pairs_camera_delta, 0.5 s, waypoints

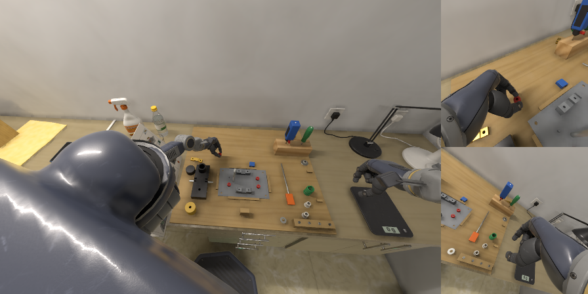R 412 115 468, 0 64 77, 17 -75 63, 17, tips 15 24 125, 15 69 126, 6 43 74, -10 40 66, -22 40 59. L -5 32 845, 48 66 58, -29 74 -61, 5, tips 16 -31 125, 16 -57 125, 7 -45 63, -10 -43 56, -22 -42 51. Base. Head 40 50. Camera 760, 0 -64 -77

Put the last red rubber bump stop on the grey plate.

R: position x=+0 y=+0 z=+0 grip=-1 thumb thumb_x=+0 thumb_y=+0 thumb_z=+0 index index_x=+0 index_y=+0 index_z=+0 middle middle_x=+0 middle_y=+0 middle_z=+0 ring ring_x=+0 ring_y=+0 ring_z=+0 little little_x=+0 little_y=+0 little_z=+0 | L: position x=+44 y=+100 z=-30 rotation rx=-0.6 ry=+10.0 rz=+12.1 grip=-5 thumb thumb_x=+0 thumb_y=-6 thumb_z=-2 index index_x=+1 index_y=+6 index_z=-2 middle middle_x=+0 middle_y=+0 middle_z=+0 ring ring_x=+0 ring_y=+0 ring_z=+0 little little_x=+1 little_y=+1 little_z=+1 | base forward=+0 left=+0 turn_left=+0.0
